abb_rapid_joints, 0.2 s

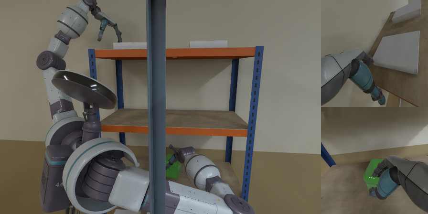R joints 77 36 -75 111 -113 44 -125, 597 136 1048, -30 55 -78, 87 50 2, 40, tips 21 27 153, 30 87 154, 5 87 154. L joints 18 138 44 60 125 -109 7, 374 471 1878, 0 0 -100, -100 0 0, 119, tips 21 14 152, 30 -130 154, 6 -130 154. Torso joints 538. Camera -173 -764 1705, 60 77 -21, 79 -62 -1
T_ROB_R: MoveAbsJ [76.7,35.7,-75.2,110.8,-113.2,44.0,-125.0], vmax, fine, tool0;
T_ROB_R: g_MoveTo 39.5;
T_ROB_R: Set_thumb [21.0,27.2,153.3];
T_ROB_R: Set_index [30.0,86.7,154.2];
T_ROB_R: Set_middle [5.4,87.5,154.2];
T_ROB_L: MoveAbsJ [18.3,138.0,44.2,60.1,124.7,-108.6,7.0], vmax, fine, tool0;
T_ROB_L: g_MoveTo 119.0;
T_ROB_L: Set_thumb [21.3,13.5,151.9];
T_ROB_L: Set_index [30.0,-129.6,153.6];
T_ROB_L: Set_middle [5.8,-130.1,154.5];
Set_torso [538.0];

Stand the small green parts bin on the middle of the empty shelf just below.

T_ROB_R: MoveAbsJ [76.8,35.7,-75.1,110.8,-113.1,44.1,-125.0], vmax, fine, tool0;
T_ROB_R: g_MoveTo 40.5;
T_ROB_R: Set_thumb [21.0,27.5,153.3];
T_ROB_R: Set_index [30.2,87.4,154.2];
T_ROB_R: Set_middle [5.5,88.2,154.1];
